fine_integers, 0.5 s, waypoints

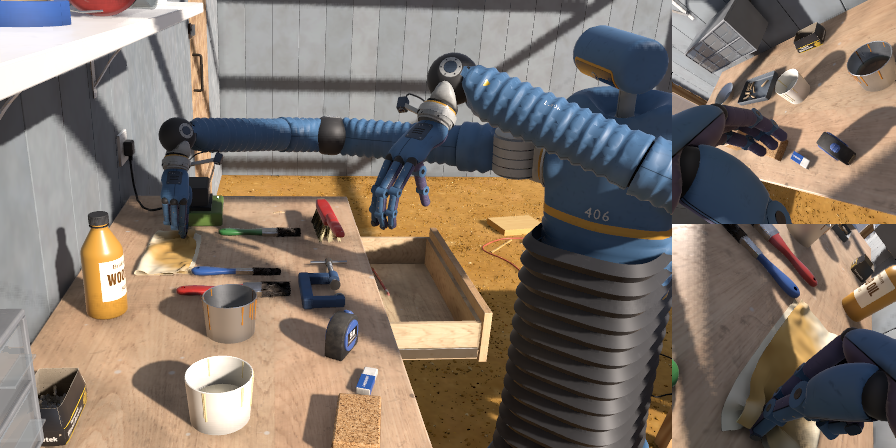R 741 -751 175, -2 -3 -100, 71 70 -4, 0, tips 16 24 145, 16 40 142, 6 36 77, -9 33 63. L 741 -139 386, 0 0 -100, -100 0 0, 116, tips 15 27 139, 23 -111 142, 6 -111 142, -10 -112 137. Camera 1622 431 742, -73 -59 -35, -64 77 3
74128,-75135,17482,-12054,-28870,536,0,1595,2447,14511,1565,4008,14182,614,3609,7692,-881,3269,6343,74060,-13851,38629,22220,-22206,-40,11620,1519,2680,13882,2302,-11087,14218,601,-11088,14208,-1048,-11158,13743

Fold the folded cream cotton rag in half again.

75288,-74165,19482,-12041,-28869,519,0,1693,5631,14179,2150,1384,12512,704,3619,7230,-884,3432,5845,74065,-13875,38616,22221,-22202,-38,11620,1519,2680,13882,2302,-11087,14218,602,-11088,14208,-1048,-11158,13743
